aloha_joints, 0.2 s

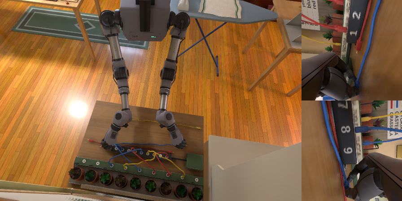R joints 35 -11 43 -72 -40 24, 710 -254 16, 22 -71 -68, 98 14 17, 2, tips 12 34 125, 21 59 126, 5 43 74, -11 40 66, -27 38 59. L joints 35 -10 43 -74 -42 27, 706 257 16, 19 71 -68, -98 10 -18, 1, tips 15 -35 125, 21 -58 126, 5 -43 74, -11 -40 66, -27 -38 59. Torso joints 458. Base. Camera 1007 4 1158, -48 3 -87, 1 100 3
[0.603, -0.183, 0.745, -1.287, -0.731, 0.465, 0.01, 0.015, -0.035, 0.125, 0.021, -0.058, 0.126, 0.005, -0.043, 0.074, -0.011, -0.040, 0.066, -0.027, -0.038, 0.059, 0.604, -0.183, 0.751, -1.261, -0.703, 0.418, 0.02, 0.012, 0.034, 0.125, 0.021, 0.059, 0.126, 0.005, 0.043, 0.074, -0.011, 0.040, 0.066, -0.027, 0.038, 0.059, 0.458, 0.000, 0.000, 0.000]

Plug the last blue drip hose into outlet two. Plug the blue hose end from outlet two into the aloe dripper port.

[0.602, -0.186, 0.757, -1.279, -0.736, 0.452, 0.00, 0.016, -0.047, 0.120, 0.020, -0.046, 0.121, 0.005, -0.043, 0.071, -0.011, -0.040, 0.063, -0.027, -0.038, 0.057, 0.601, -0.184, 0.762, -1.252, -0.703, 0.408, 0.00, 0.015, 0.040, 0.124, 0.021, 0.052, 0.125, 0.005, 0.043, 0.074, -0.011, 0.040, 0.065, -0.027, 0.038, 0.059, 0.457, 0.000, 0.000, 0.000]
